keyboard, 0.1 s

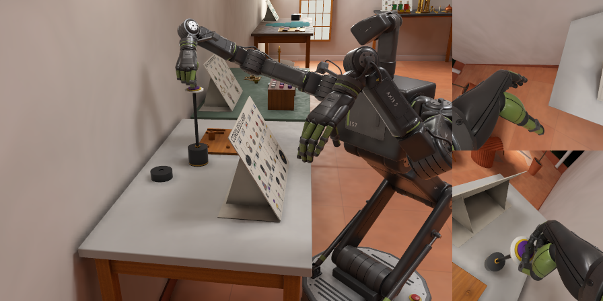R -133 409 1530, 0 100 0, -2 0 -100, 9, tips 18 30 106, 18 63 108, 7 44 71, -10 40 63, -21 40 57. L 211 412 950, 0 100 0, 82 0 57, 96, tips 15 12 123, 21 -106 124, 4 -106 125, -13 -107 122, -28 -104 102. Base. Camera 708, -1 40 92, 100 3 0

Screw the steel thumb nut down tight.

R> d1 f1 w1 e8 x9 thumb -1 -4 3 index 0 5 4 middle 0 0 -1
